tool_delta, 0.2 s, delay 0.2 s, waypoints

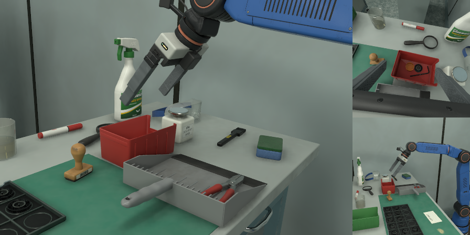R -57 193 775, -50 79 34, 57 1 82, 128. Camera 1228, 2 30 95, 100 -6 0

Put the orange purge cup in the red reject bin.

done
